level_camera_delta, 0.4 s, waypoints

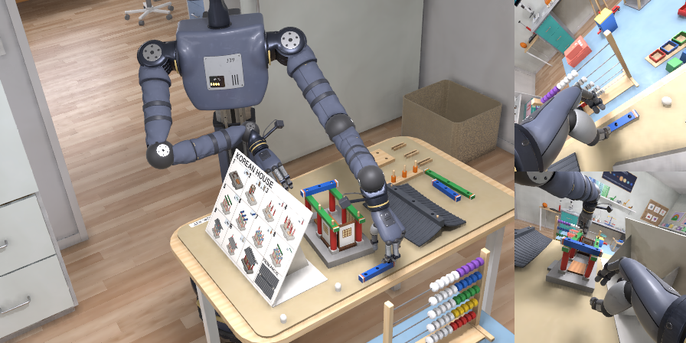R -7 1143 1661, 40 88 -25, 19 -35 -92, 31, tips 15 24 124, 24 70 126, 6 70 126, -10 40 66, -21 39 60. L 246 1164 1320, -9 98 16, -49 -19 85, 34, tips 14 -22 124, 23 -71 125, 6 -72 125, -10 -40 66, -21 -39 59. Base. Camera 1263, -5 55 84, 100 9 0

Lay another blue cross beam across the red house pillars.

R500500500500500500501t500500500i500500500m500500500r500500500l500500500 L495574513499500500499t500500500r500500500l500500500 B500500500
